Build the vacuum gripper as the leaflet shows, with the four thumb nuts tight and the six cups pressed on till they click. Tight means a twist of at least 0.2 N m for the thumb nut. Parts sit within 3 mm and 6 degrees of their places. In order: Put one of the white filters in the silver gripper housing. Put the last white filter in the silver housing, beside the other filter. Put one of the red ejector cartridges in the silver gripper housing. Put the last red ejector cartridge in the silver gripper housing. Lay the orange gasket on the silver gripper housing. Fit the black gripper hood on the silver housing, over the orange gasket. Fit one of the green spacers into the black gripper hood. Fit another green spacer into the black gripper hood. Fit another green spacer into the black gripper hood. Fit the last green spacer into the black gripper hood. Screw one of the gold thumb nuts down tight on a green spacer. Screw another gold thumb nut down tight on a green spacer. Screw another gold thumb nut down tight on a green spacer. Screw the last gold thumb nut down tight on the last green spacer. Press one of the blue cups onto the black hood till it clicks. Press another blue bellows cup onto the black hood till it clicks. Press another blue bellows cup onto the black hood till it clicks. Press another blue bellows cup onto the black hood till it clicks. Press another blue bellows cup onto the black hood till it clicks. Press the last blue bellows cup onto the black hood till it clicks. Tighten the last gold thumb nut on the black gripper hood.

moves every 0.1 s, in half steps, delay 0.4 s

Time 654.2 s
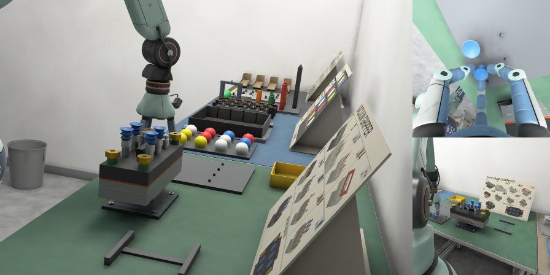C514 R473588558500600500547500412025t500479646i518510647m482511647e432452534

Rt500517491i477487485m522488486
Rt500518490i477487484m523488485
Rt500512494i484490490m516492491
R500498500
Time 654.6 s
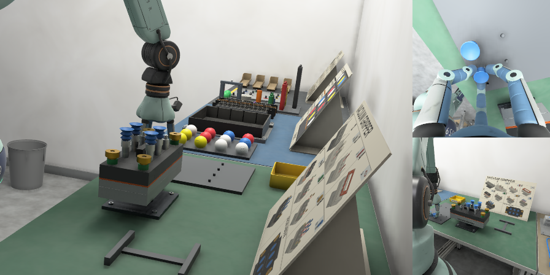C514 R473589558500600500547500412020t500482647i515509647m484509647e433453535

R500486500m514493492
R500470497m515493492
R498450490500502500500
R499434480500506500500t500512494i484489490
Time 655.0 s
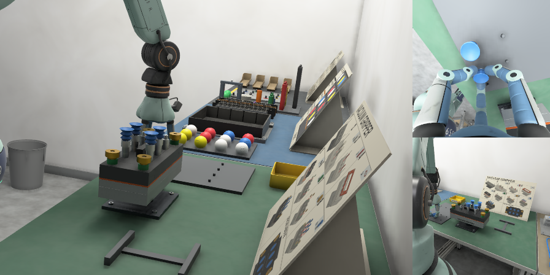C514 R473590558500600500547500412016t500484645i514508646m486507645e434453535

R499420456500510500500i483489489m516492491
R498414432500514503500t500513493i482488488m517492490
R499414414500516503500t500514492i481487487m519491489
R498422402499520502500t500516491i479486485m521490487
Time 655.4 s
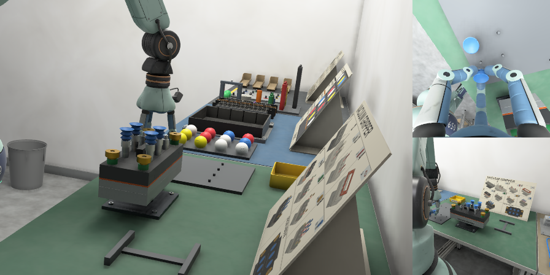C514 R473581557501600500546500411016t500484645i513508646m486507645e430449532

R499432395498522499500t500516492
R497444397499522502500m520490488
R498456402499520502500
R499472416499516502500
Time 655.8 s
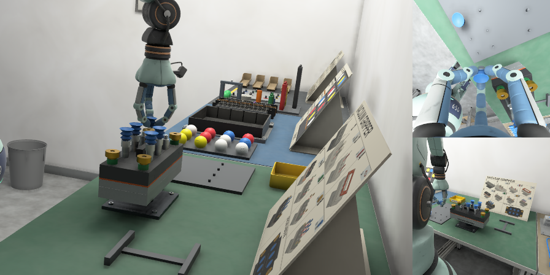C514 R473565544500600501537501407015t500484645i513508646m486507645e418439522

R500494436497512500500
R500512455497510500500
R500522476
R501522493
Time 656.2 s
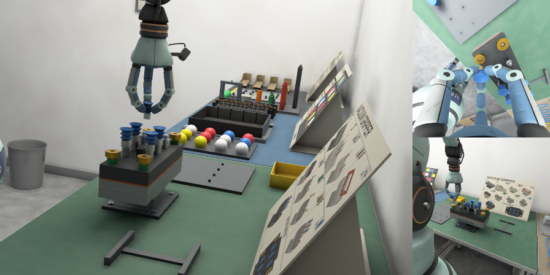C514 R472551520501600501520501402015t500484645i513508645m487507645e407432512

R500514500
R500508500
hold
hold
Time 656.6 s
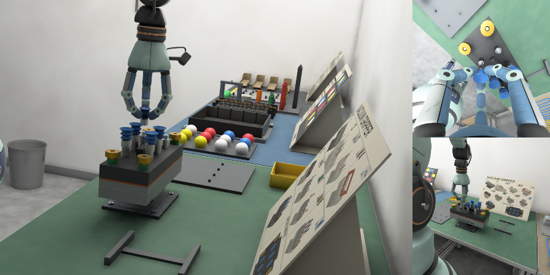C514 R472554511500600500515500401015t500484645i514508645m486507645e407432510

hold
R500500503t500511494i485489491m515494492
R500502503
R502506501t500512494i485490491m515493492
R500508500
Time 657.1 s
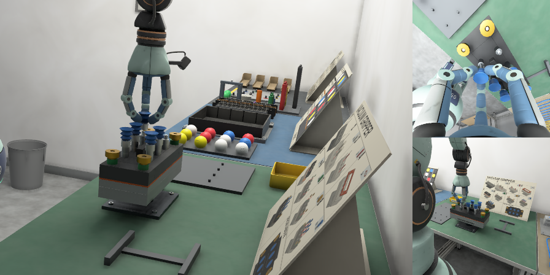C514 R472555511500600500515500401016t500484646i514508646m486508646e409433510

R500508500
R500506500
R500506500
R500506500t500513494i482491490m516491491
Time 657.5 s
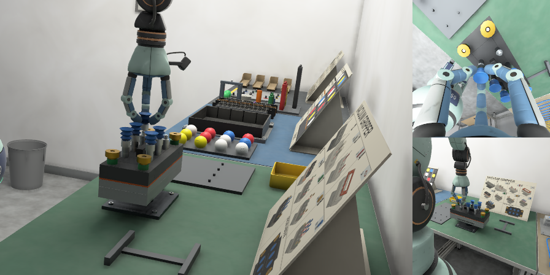C514 R472556512500600500515500401018t500483646i515507646m485509646e410433510

R500508500t500515492i480490488m518489489
R500510500t500512494i484492491m515491492
R500512500
R500512500
